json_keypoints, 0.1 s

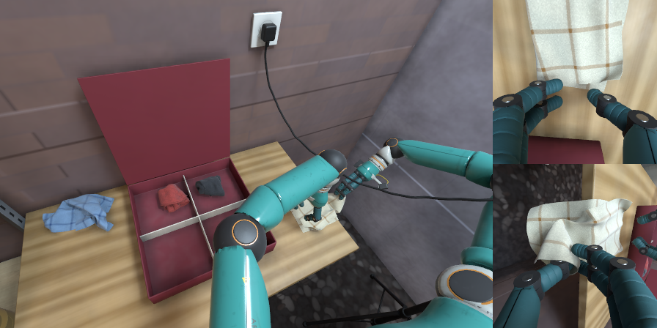R 457 -393 761, 1 74 -67, 0 67 74, 0, tips 0 -5 146, 12 4 147, -12 5 147. L 459 -208 794, 3 0 -100, -99 10 -3, 29, tips 0 24 146, 12 -22 147, -12 -22 147. Base. Camera 252 191 1447, 53 -39 -75, -51 -85 8
{"right": {"points": [455.9, -481.9, 841.4, 456.7, -399.7, 753.5, 456.8, -386.3, 768.3], "thumb": [0.0, -4.9, 146.4], "index": [11.5, 4.2, 146.8], "middle": [-11.5, 5.3, 147.4]}, "left": {"points": [455.3, -208.0, 913.7, 435.0, -205.7, 793.0, 483.6, -210.3, 794.6], "thumb": [0.0, 23.6, 145.9], "index": [11.5, -22.3, 146.8], "middle": [-11.5, -22.3, 146.9]}, "base": [0.0, 0.0, 0.000]}

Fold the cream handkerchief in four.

{"right": {"points": [456.0, -481.9, 841.4, 456.8, -399.7, 753.4, 456.9, -386.3, 768.2], "thumb": [0.0, 8.1, 140.2], "index": [11.5, -4.9, 143.0], "middle": [-11.5, -5.1, 143.1]}, "left": {"points": [454.9, -223.8, 887.6, 434.4, -221.7, 766.9, 483.1, -226.4, 768.5], "thumb": [0.0, 23.7, 145.9], "index": [11.5, -22.2, 146.9], "middle": [-11.5, -22.2, 146.9]}, "base": [0.2, 0.1, 0.000]}
